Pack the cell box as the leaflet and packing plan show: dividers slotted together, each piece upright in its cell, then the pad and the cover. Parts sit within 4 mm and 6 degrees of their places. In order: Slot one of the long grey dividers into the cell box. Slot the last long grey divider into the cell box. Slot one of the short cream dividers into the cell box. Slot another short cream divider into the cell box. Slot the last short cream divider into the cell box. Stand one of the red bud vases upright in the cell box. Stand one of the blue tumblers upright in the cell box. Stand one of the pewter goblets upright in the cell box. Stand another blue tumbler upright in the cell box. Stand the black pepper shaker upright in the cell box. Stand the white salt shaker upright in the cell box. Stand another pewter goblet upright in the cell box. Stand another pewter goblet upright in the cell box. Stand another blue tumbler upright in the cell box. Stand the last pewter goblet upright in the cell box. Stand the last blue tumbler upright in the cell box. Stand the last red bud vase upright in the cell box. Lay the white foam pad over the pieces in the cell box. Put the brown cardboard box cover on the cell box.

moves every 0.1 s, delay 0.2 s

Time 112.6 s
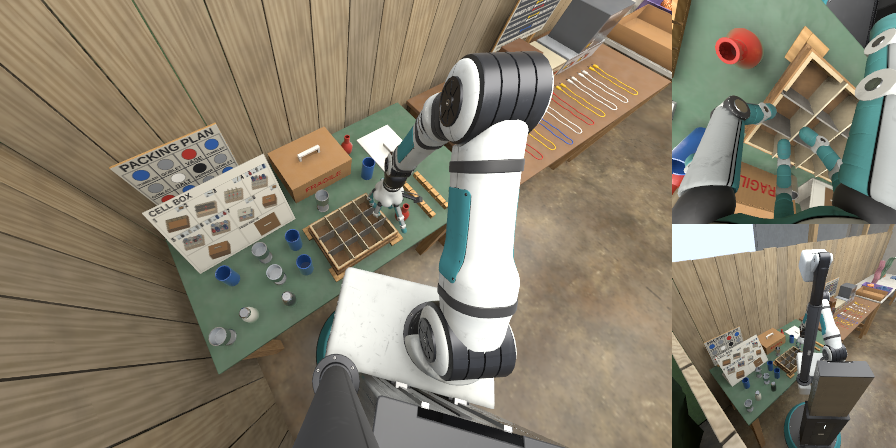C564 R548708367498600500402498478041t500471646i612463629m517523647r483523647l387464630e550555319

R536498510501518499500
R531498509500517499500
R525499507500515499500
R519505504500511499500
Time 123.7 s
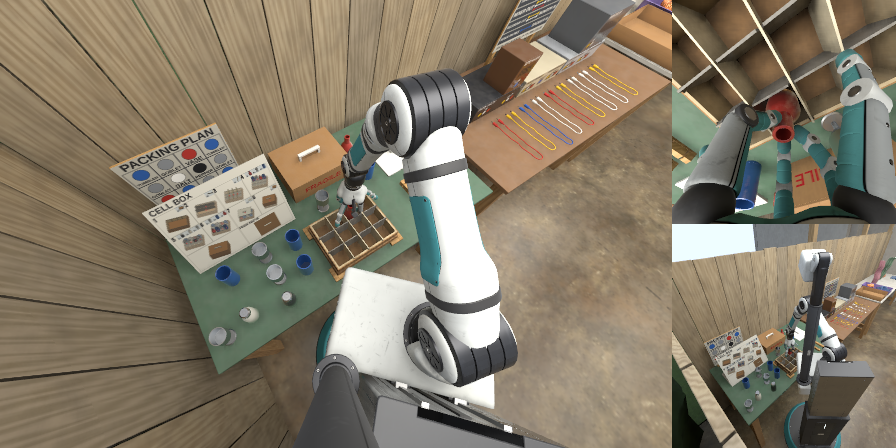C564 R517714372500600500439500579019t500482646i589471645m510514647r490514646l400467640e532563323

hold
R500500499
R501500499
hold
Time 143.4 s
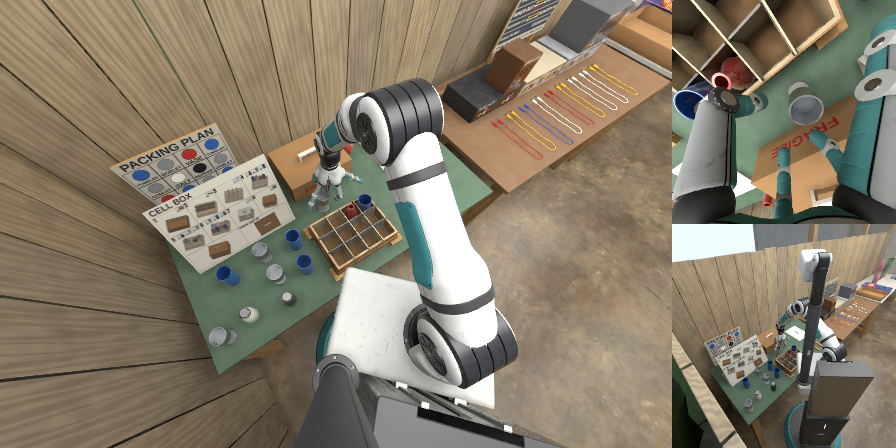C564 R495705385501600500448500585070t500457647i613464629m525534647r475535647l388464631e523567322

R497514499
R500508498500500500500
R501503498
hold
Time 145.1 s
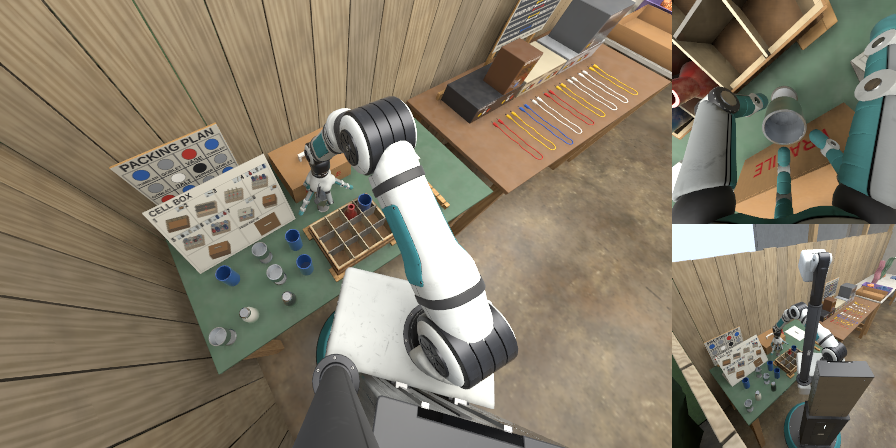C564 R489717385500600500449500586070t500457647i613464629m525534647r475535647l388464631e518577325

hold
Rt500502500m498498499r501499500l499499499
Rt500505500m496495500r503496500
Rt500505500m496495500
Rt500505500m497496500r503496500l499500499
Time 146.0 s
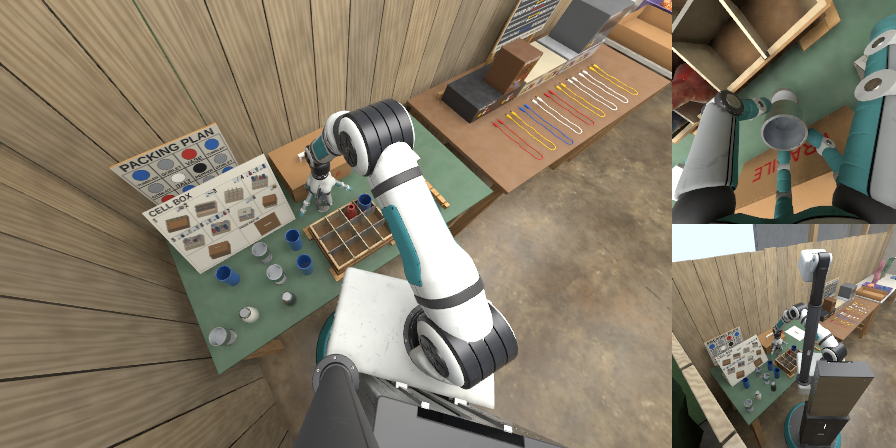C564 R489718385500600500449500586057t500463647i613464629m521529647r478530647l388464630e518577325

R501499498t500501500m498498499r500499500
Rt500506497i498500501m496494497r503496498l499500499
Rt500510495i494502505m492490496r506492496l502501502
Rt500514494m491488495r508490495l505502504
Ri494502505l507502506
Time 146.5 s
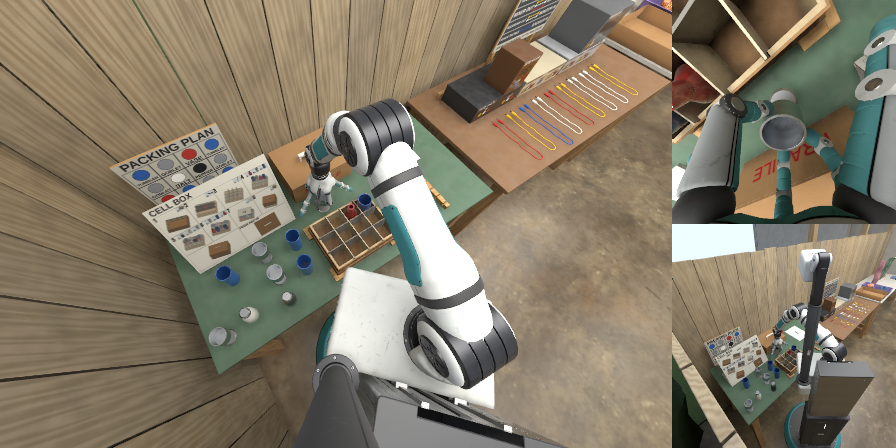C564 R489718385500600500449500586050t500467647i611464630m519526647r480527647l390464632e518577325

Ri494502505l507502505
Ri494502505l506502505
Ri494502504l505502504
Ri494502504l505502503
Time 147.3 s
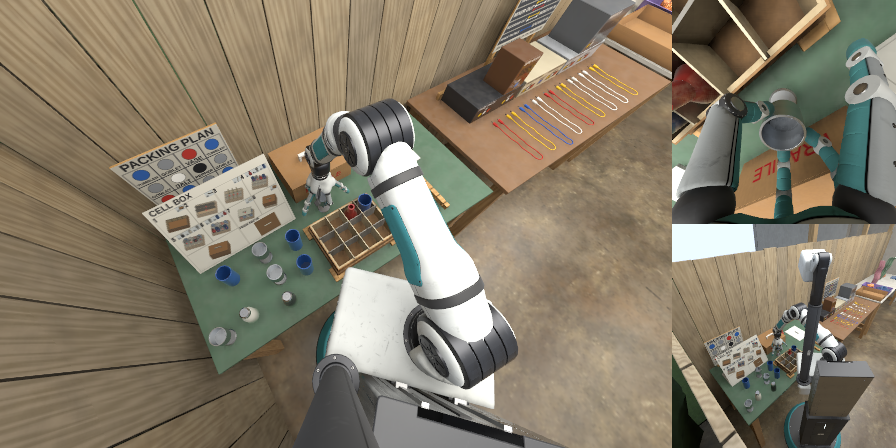C564 R489718385500600500449500586049t500468646i597469641m519526647r480527646l402468641e518577325

R500476500
R500468498
R502461495
R505459491
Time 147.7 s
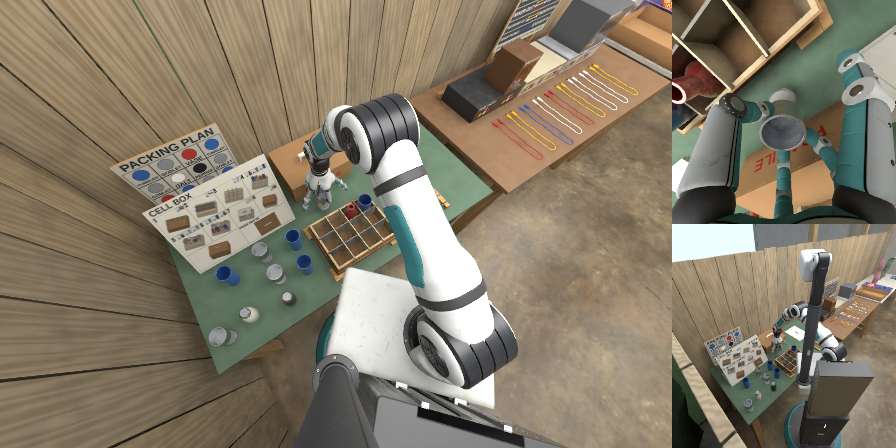C564 R489711385500600501449500586049t500468646i589471645m519526647r480527646l405469643e519574324

R513468481500502500500
R521481471500504500500
R526491464499504500500
R526494463499504500500
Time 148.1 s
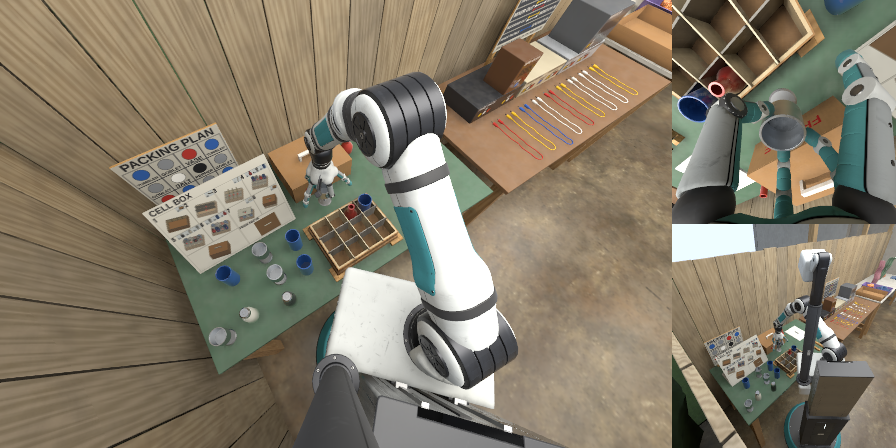C564 R492697380500600501451499587049t500468646i589471645m519525647r480527646l405469643e523561317

R522497468500504500500
R517500475500503500500
R510505485
R504507493
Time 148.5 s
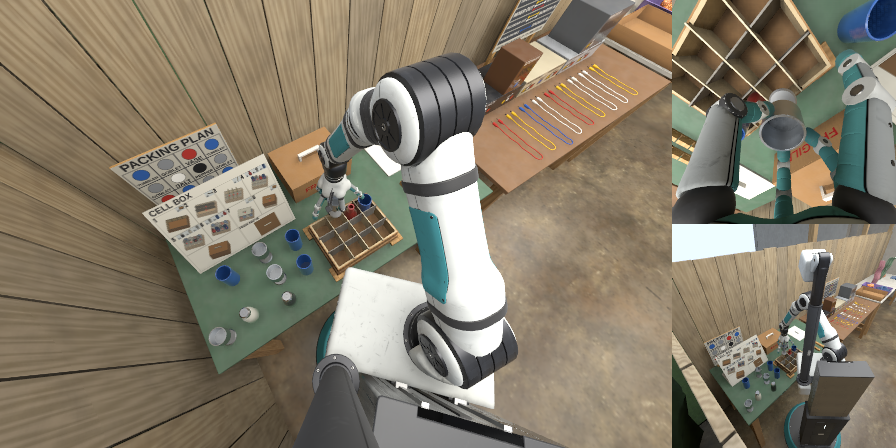C564 R502695366500600501456499590049t500468646i589471645m519525647r480527646l405469643e527551311

R501505497
hold
hold
hold
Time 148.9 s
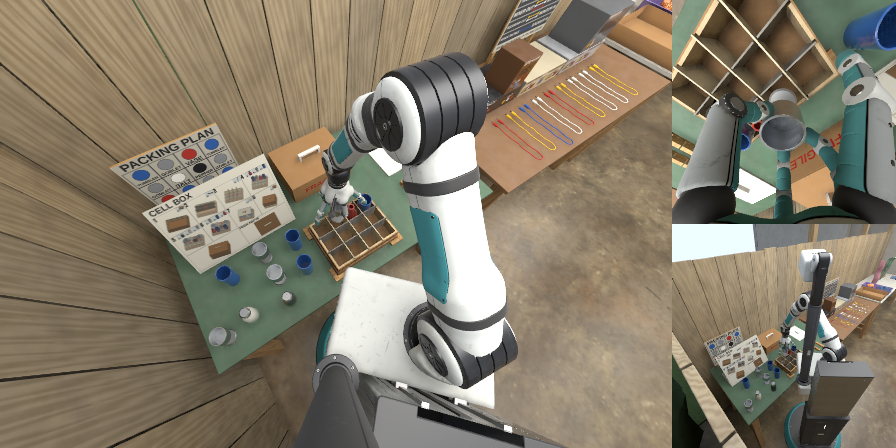C564 R503698363500600500456500590049t500468646i589471645m519525647r480527646l405469643e528551310

R501499499
hold
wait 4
R500499497t500512495m491491495r509491495
R500500496
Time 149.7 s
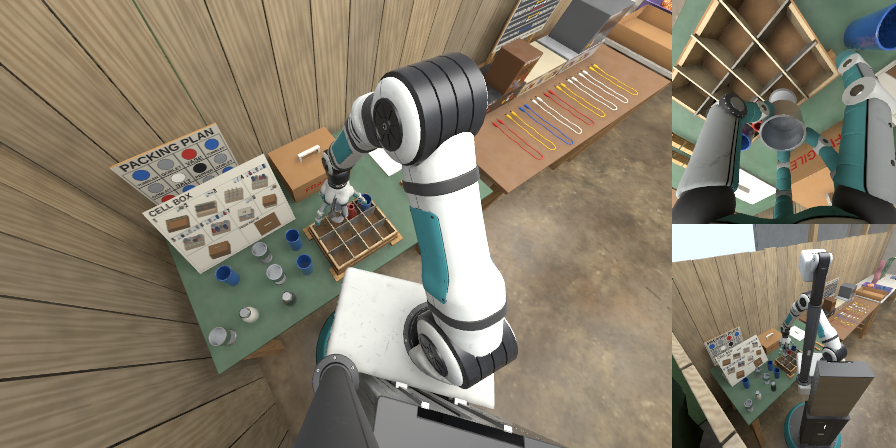C564 R504698363500600500456500590049t500468646i589471645m519525647r480527646l405469643e528551310

R500502496
R500503497
R501504498
R501504499
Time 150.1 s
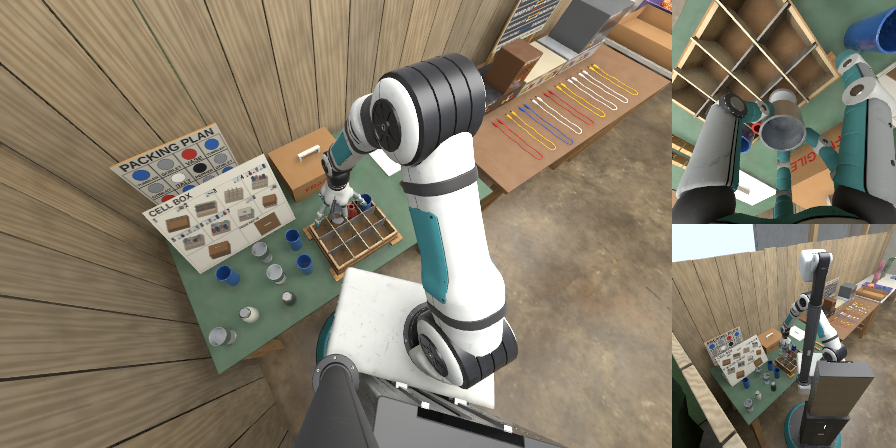C564 R503699362500600500456500590049t500468646i589471645m518526647r480527646l405469643e528551311

R501504499
R501503499
R501504498
R501504499
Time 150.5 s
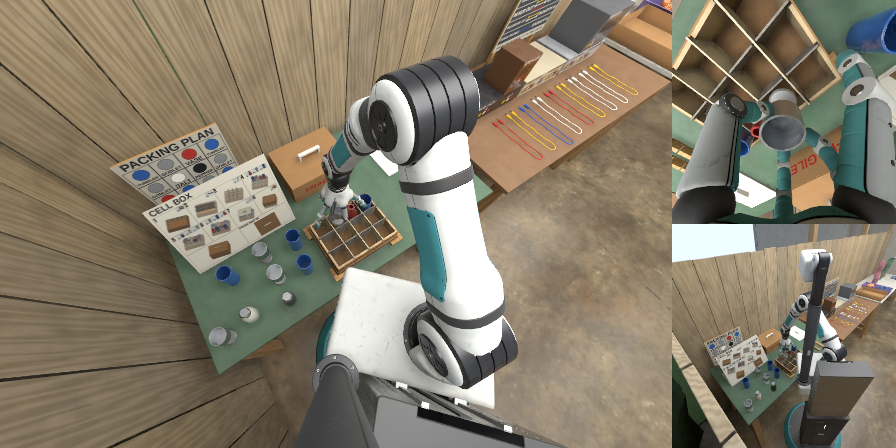C564 R503701362500600500456500590049t500468646i589471645m518526647r480527646l405469643e527553312

R500504499
R500504499
R501504498
R502504498
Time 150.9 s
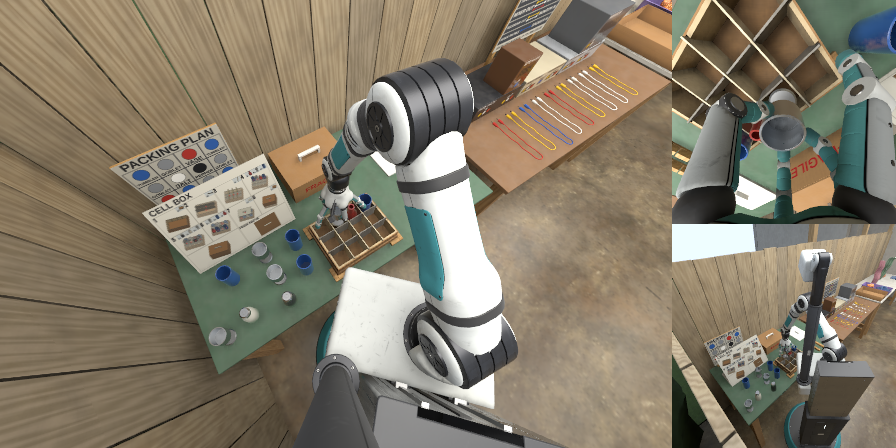C564 R503704362500600500456500590049t500468646i589471645m518526647r480527646l405469643e526554313

R502504498
R501504499
R500504499
R500504498
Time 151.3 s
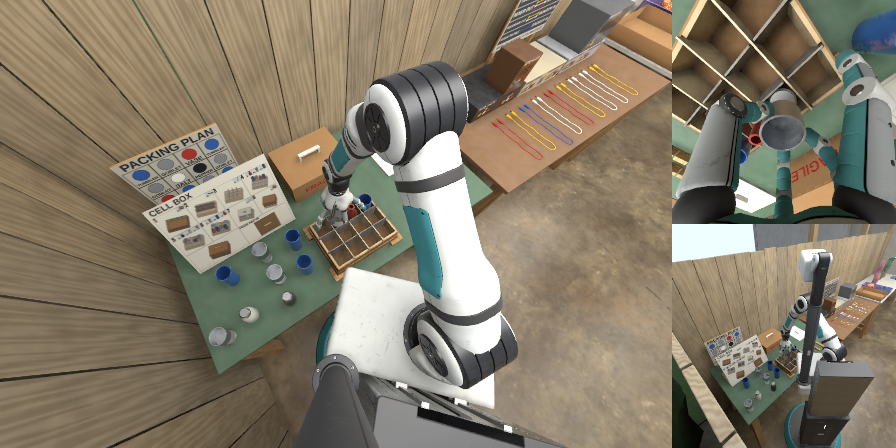C564 R504706362500600500456500590049t500468646i589471645m518526647r480527646l405469643e526556314

R500504498
R501504498
R501504499
R501504500
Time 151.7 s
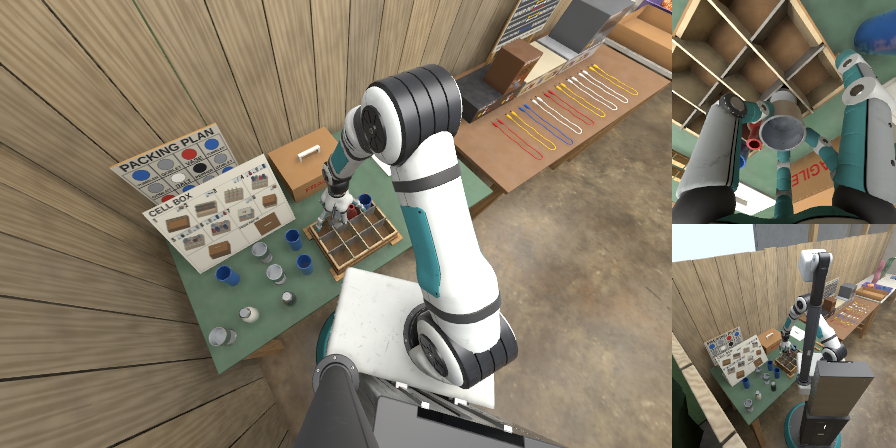C564 R503709362500600500456500590049t500468646i589471645m518526647r480527646l405469643e525557315

R500503500
R501503499
R501504498
R501504498
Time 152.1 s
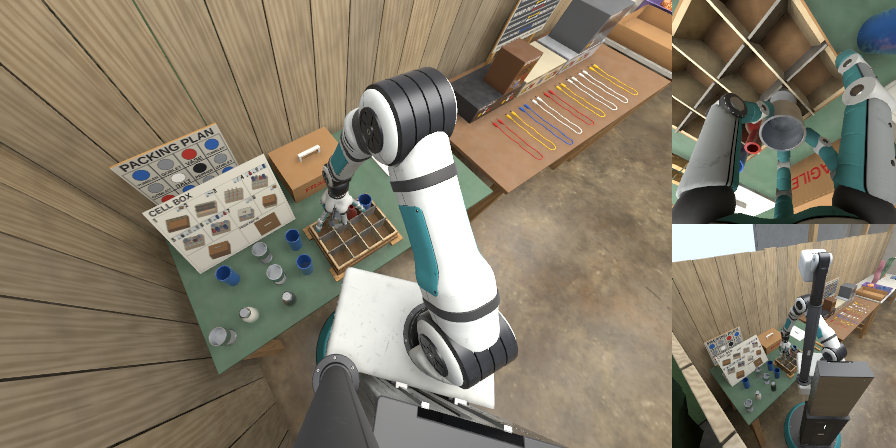C564 R503711362500600500456500590049t500468646i589471645m518526647r480527646l405469643e525559316

R500504499
R500504499
R500504499
R501504499
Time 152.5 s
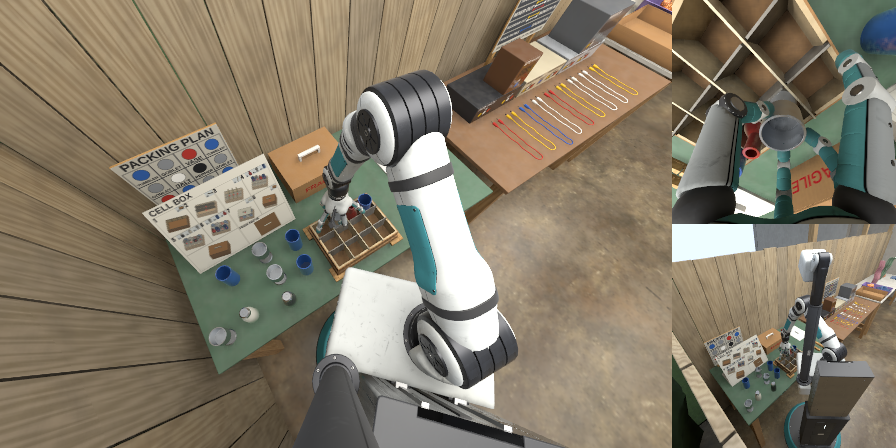C564 R503713362500600500456500590049t500468646i589471645m518526647r480527646l405469643e524560318

R501504498
R501503498
R501501499
R501501500
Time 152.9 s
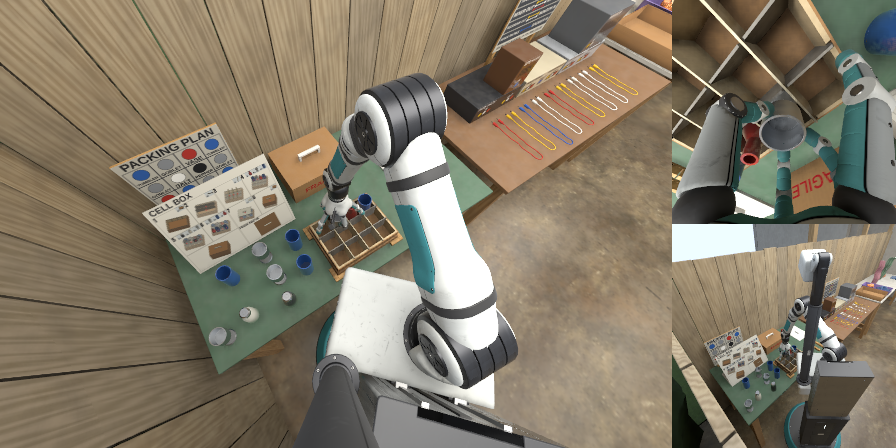C564 R503716362500600500456500590049t500468646i589471645m518526647r480527646l405469643e524562319

hold
R500500498
R501500498
hold
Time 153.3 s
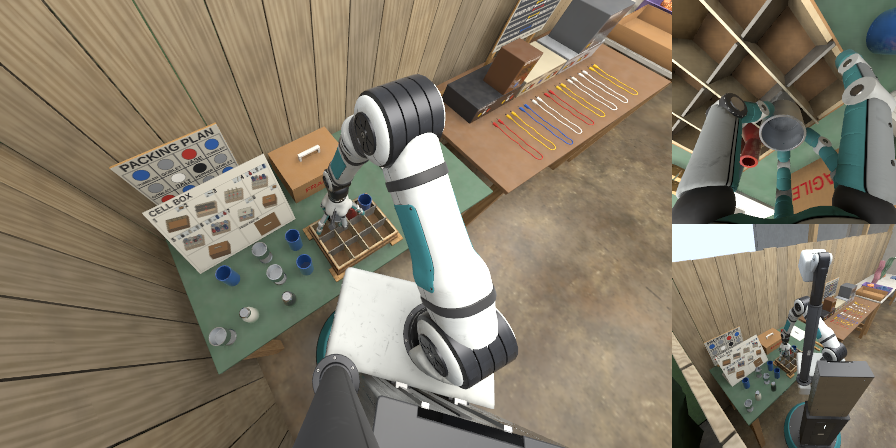C564 R503717362500600500456500590049t500468646i589471645m518526647r480527646l405469643e523563319

R500498499
R500498499
hold
hold
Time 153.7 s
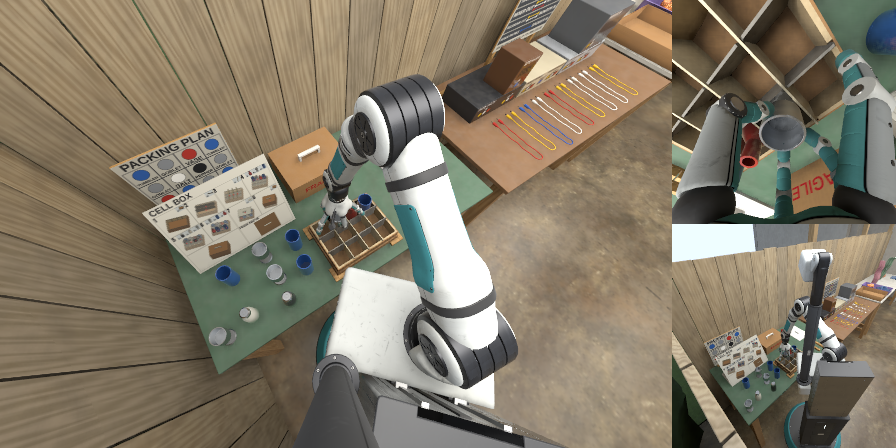C564 R503717362500600500456500590049t500468646i589471645m518526647r480527646l405469643e523563319

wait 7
R501499498t500508497m494494497r507495497
Rt500502499m499499499r502499499
Rt500499500m500501500r499500500
hold
Rt500499500m500501500r499500500
Rt500499500m501501500r500501500
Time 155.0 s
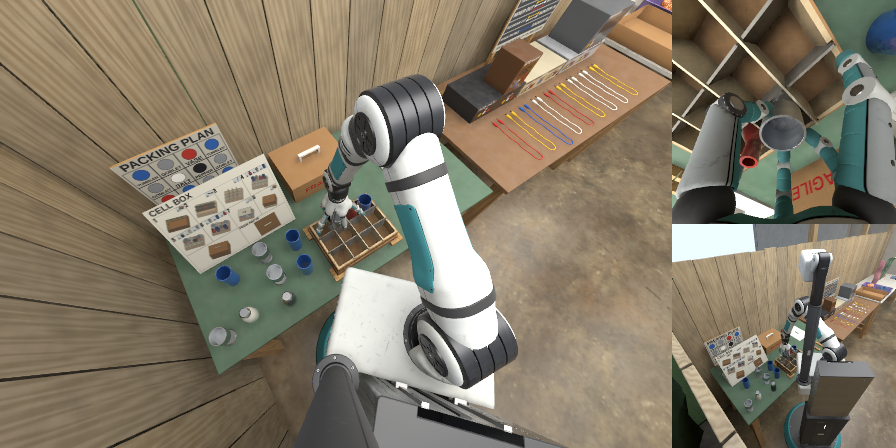C564 R503717362500600500456500590052t500466646i589471645m519527647r479528646l405469643e523563319

Rt500496500i503499499m503503500r499503500l498499499
Rt500494500i510497495m504505500r497506500l491497494
Rt500495500i513496492r497505500l491497494
Ri516495490r499502500l488496490
Ri514495490
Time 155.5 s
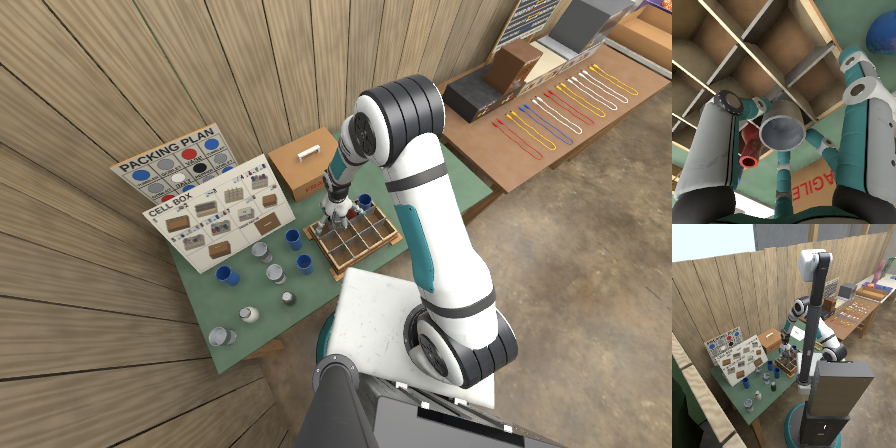C564 R503717362500600500456500590061t500462646i594469642m522530647r477532646l400468640e523563319

Ri510497492l493498494
Ri506498495l494498495
Ri504499497l494498495
Rl494498494
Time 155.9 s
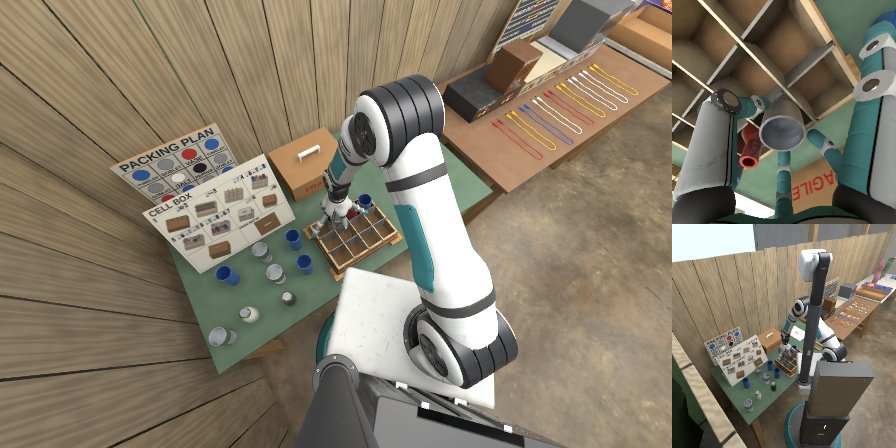C564 R503717362500600500456500590064t500460646i609464632m523532647r476533646l394466635e523563319

R501497499l497499497
R501491499l498499497
R500483499t500497500m502502500r499502500
R497474497l498499498
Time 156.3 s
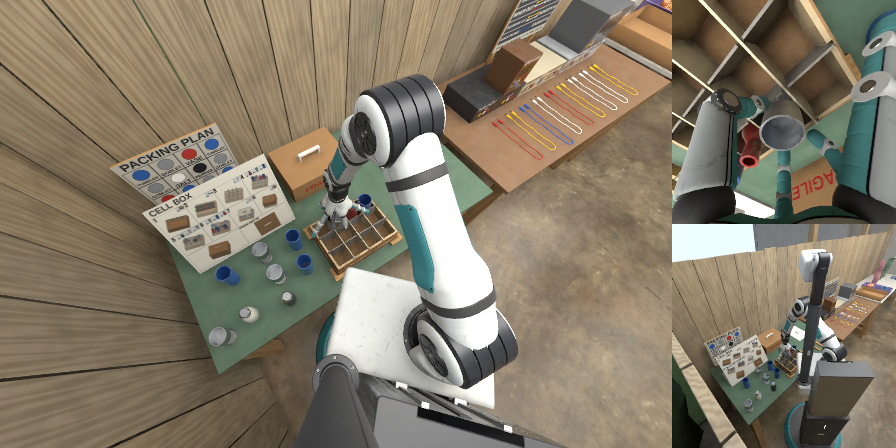C564 R503716362500600500456500590064t500460646i613463629m523532647r476533646l390464632e523563319

R493471495500502500500t500498500
R488477493500507500500
R482487491500512500500l496499496
R475495488500516500500
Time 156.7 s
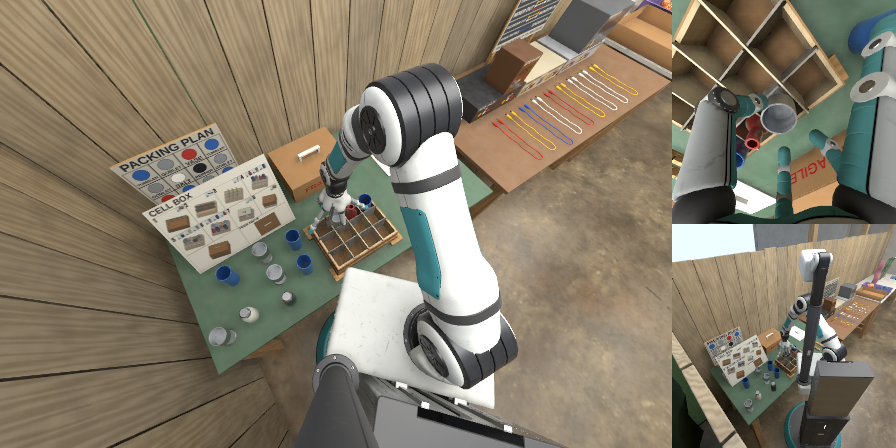C564 R501706361500600501459499591069t500457646i613463629m525534647r476534647l391464632e524556314

R470498486500517500500
R468500484500518500500l497499497
R468500484500518500500
R469499483500517501500
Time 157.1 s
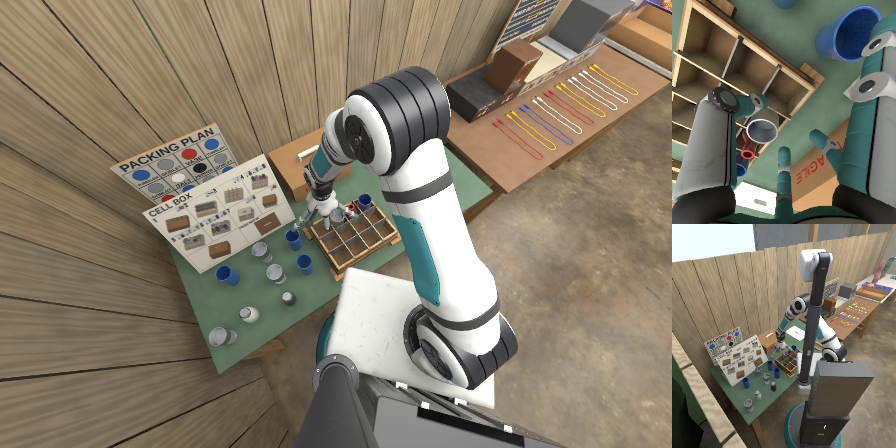C564 R490704356501600500481500598069t500457646i613463629m525534647r475535647l390464632e520555310

R469499483500517501500l496499496
R468499483500517501500
R468500484500517500500
R473501486500517500500
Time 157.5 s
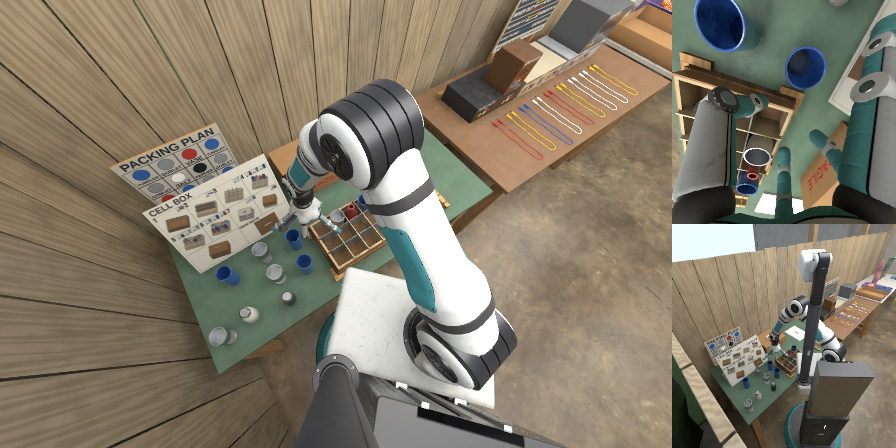C564 R476704349501600500507500600069t500457646i613463629m525534647r475535647l389464631e512556306

R479504489500515501500
R485511492500509501500
R490516495
R496516497
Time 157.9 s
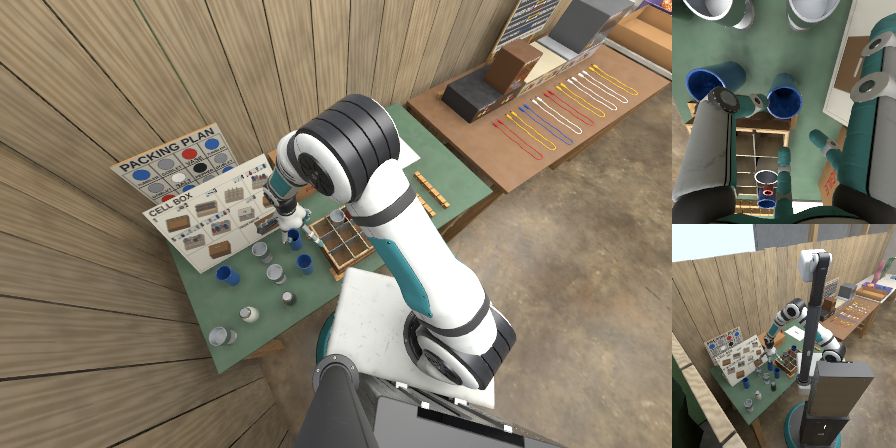C564 R465706344500600500530499595069t500457646i613463629m525534647r475535647l389464631e506558303

R500510499
R501504499
hold
hold
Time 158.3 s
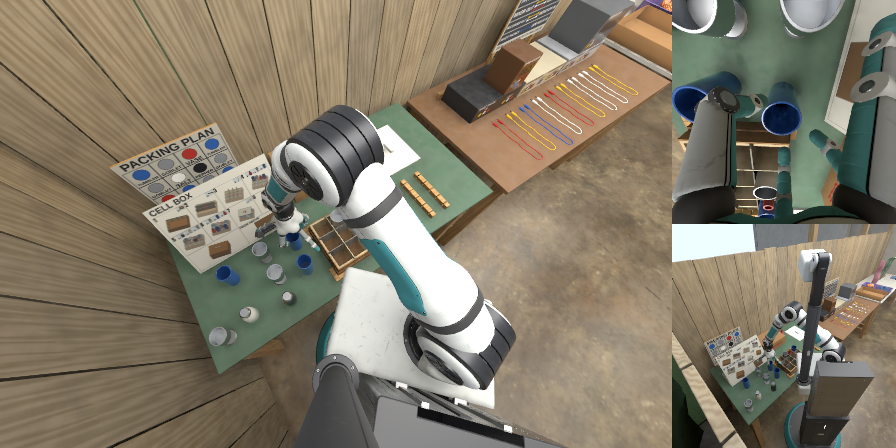C564 R463712343500600500531500595069t500457646i613463629m525534647r475535647l389464631e502563304

hold
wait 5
R500506498
R500512497
R501513496
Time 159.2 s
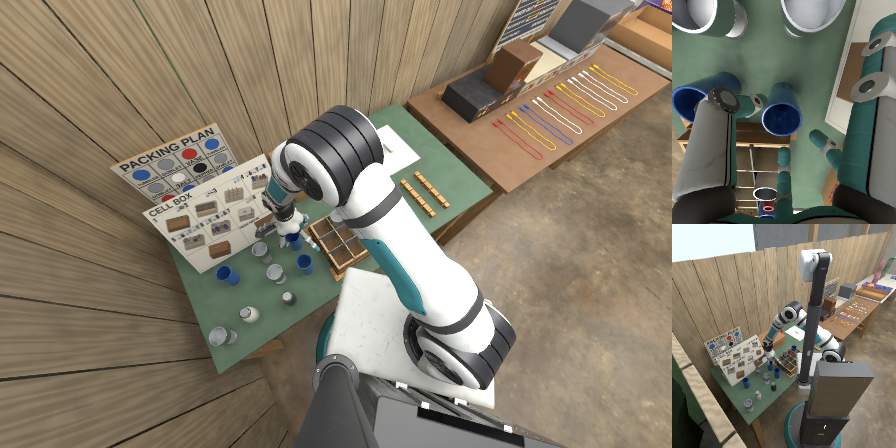C564 R463712343500600500531500595069t500457646i613463629m525534647r475535647l389464631e502563304

R501509496
R501505497
R501501498
hold
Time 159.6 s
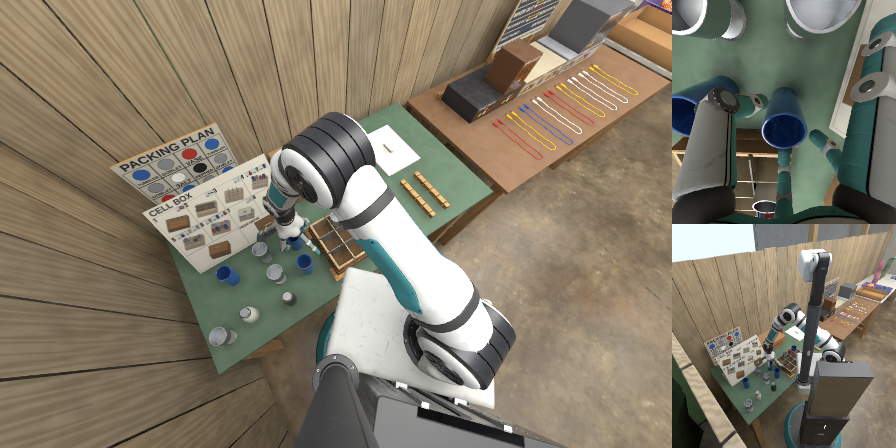C564 R463717342500600500531500595069t500457646i613463629m525534647r475535647l389464631e500567305

Rt500501500m498498500r501498500l498499498
Rt500505500m496495500r503496500
hold
Rt500505500m496495500r503496500
Rt500505500m496495499r503496500
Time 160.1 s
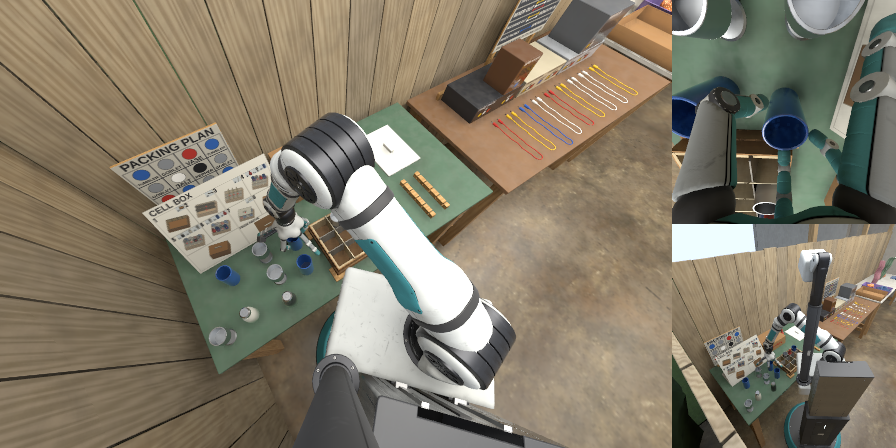C564 R463718342500600500531500595066t500459646i613463629m524533647r476533647l389464631e500567305

Rt500505500m496495499r503496500
Rt500505500m499499500r503496500
Rt500505500r503496500
Rt500503499m498497499r501497499l499500499
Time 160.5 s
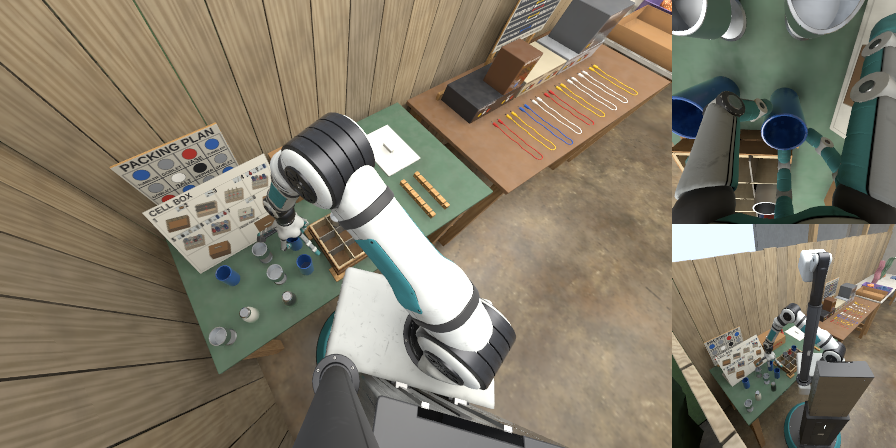C564 R463718342500600500531500595052t500466647i613463629m520527647r480528647l388464630e500567305

Rt500507497i497501502m494492497r504494497l502500501
Rt500511495i494502505m492488495r507490495l505501504
Rt500512495i494502505l507502506
Rt500513495i494502505m492489495r508490496l505502504
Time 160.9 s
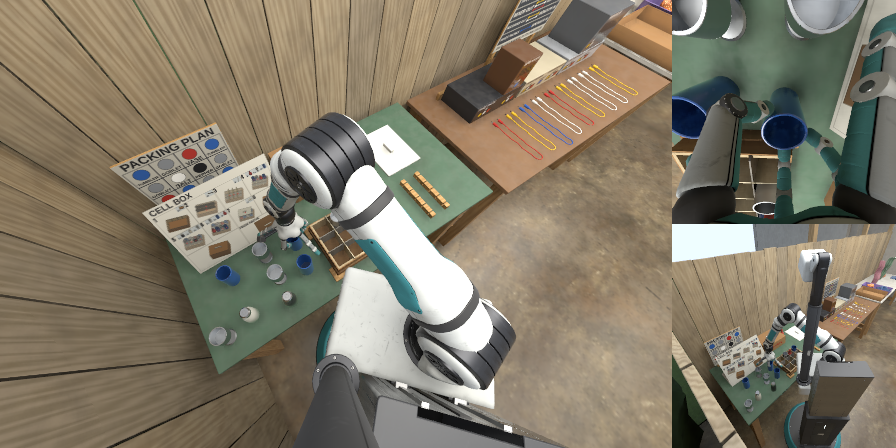C564 R463718342500600500531500595051t500467647i612464630m519527647r480528647l389464631e500567305

Ri494502505l504501503
Ri494502505m492490495l503501502
Ri494502504l503501502
Ri494502504l503501502
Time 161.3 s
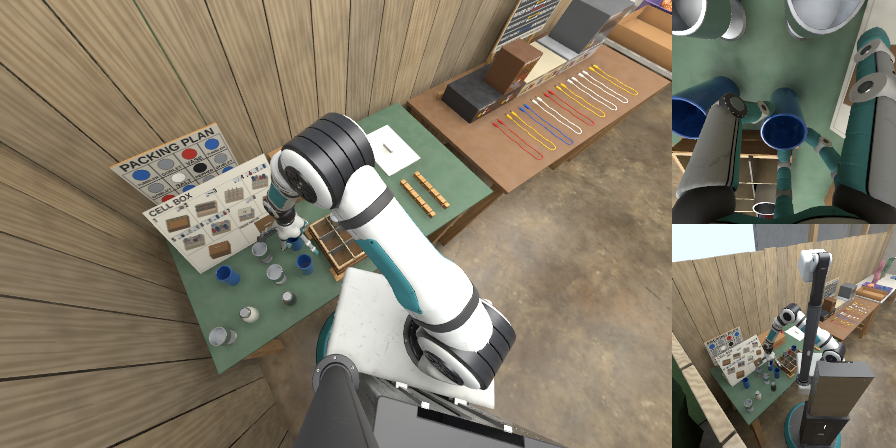C564 R463718342500600500531500595049t500468646i605466636m519526647r481527646l398467638e500567305

Ri495502503l503501502
Ri494502503l503501502
hold
Ri495501503l502501501
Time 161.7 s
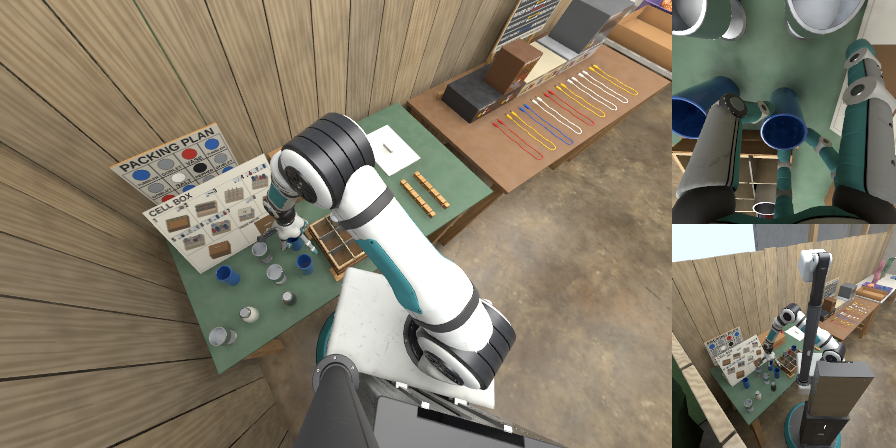C564 R463718342500600500531500595049t500468646i597469641m519526646r481527647l401468641e500567305

Ri495501502
R501498499
R501492499l502501501
R501485500
R501475501l503501502
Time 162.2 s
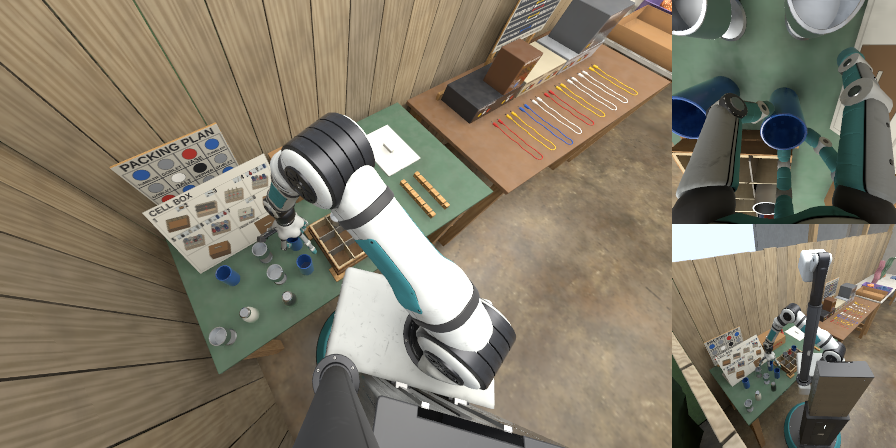C564 R463718342500600500531500595049t500468646i590471645m519526646r481527647l404469642e500567305

R502468501
R504460501
R508457500
R513466502500495500500l500500499
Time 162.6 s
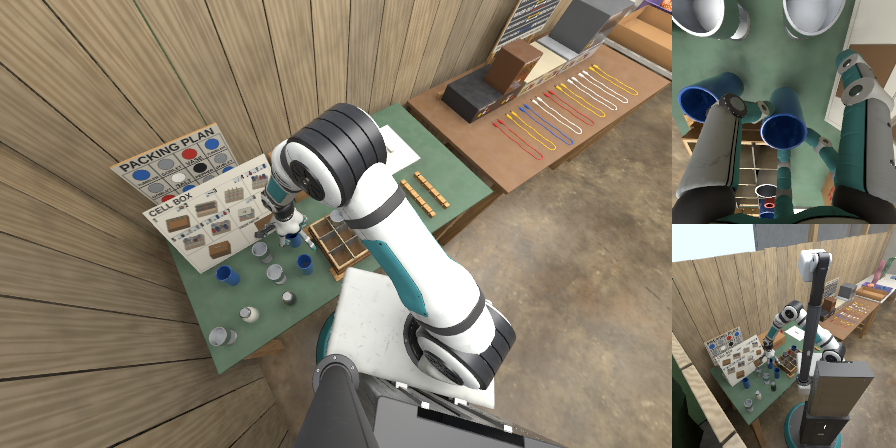C564 R463708342500600501531499595049t500468646i589471645m519526646r481527647l406470644e504560303

R517480505499489500500
R520492507499485499500
R521496509500483499500l503501501
R523498509500483500500
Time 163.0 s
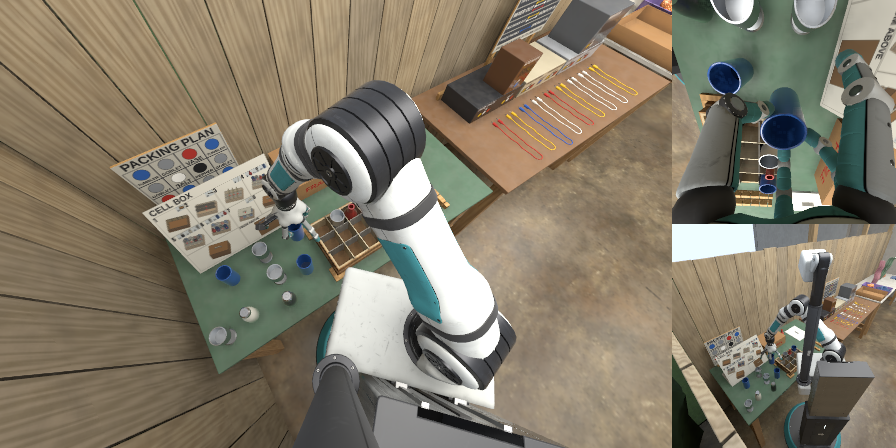C564 R468695344500600500523500597049t500468646i589471645m519526646r481527647l408470644e511551299

R524498509500484500500
R525499509500484500500
R526499509500483500500
R525499508500483499500
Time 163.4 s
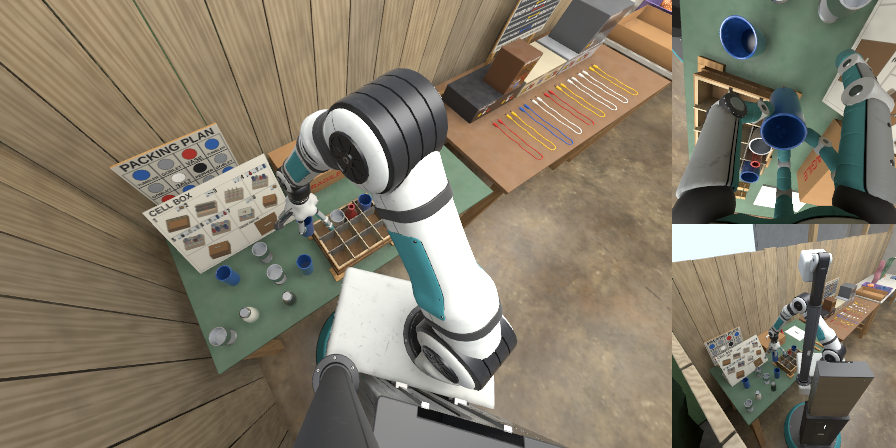C564 R477694348500600500499500600049t500468646i589471645m519526646r481527647l410471644e516549301

R523499507500485499500r509491496
R517501506500488500500
R511504505501491500500
R506507502
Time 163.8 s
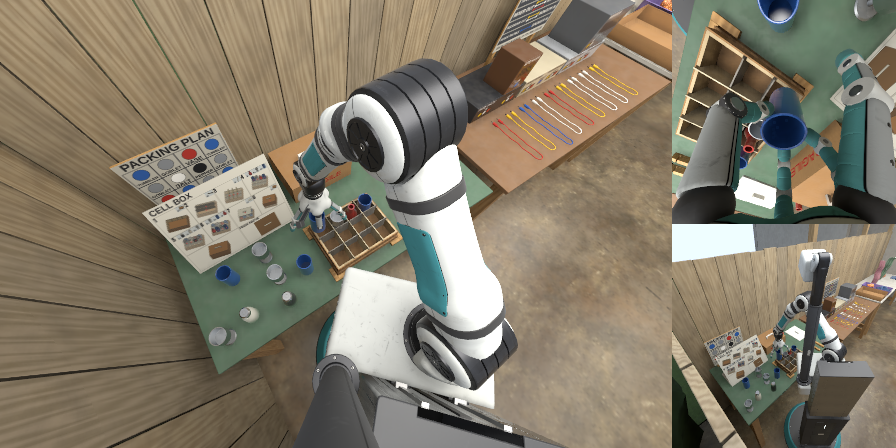C564 R487694352501600499474501597049t500468646i589471645m519526646r481527647l410471645e520548303

R504509500
R502506499500500500500
hold
hold
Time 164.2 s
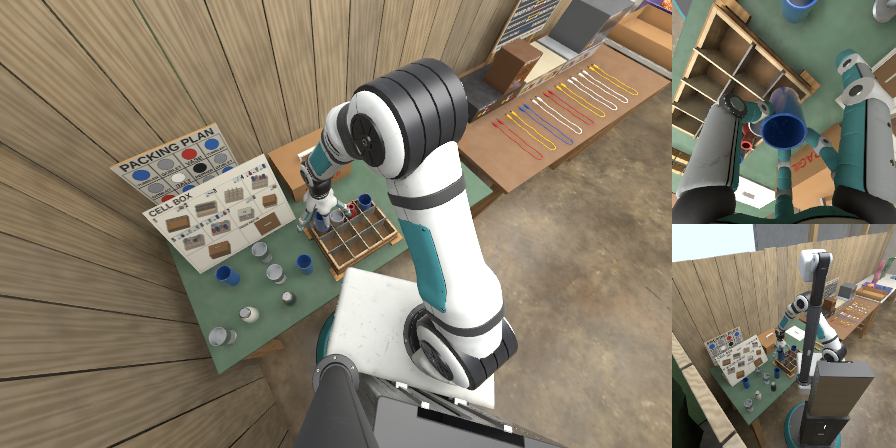C564 R490697354501600500467500594049t500468646i589471645m519526646r481527647l410471645e521550305

hold
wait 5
R501500498
R500502497
R500504497
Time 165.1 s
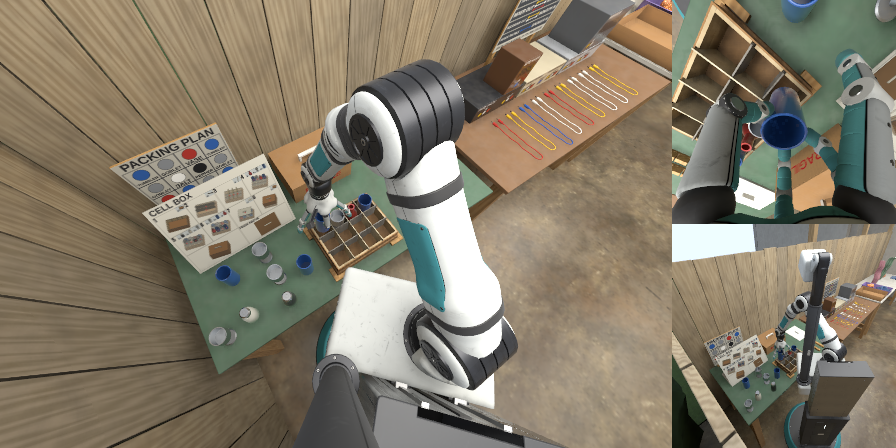C564 R490698354501600500466500594049t500468646i589471645m519526646r481527647l410471645e521550306

R500505498
R500504499
R501503500
R501504499
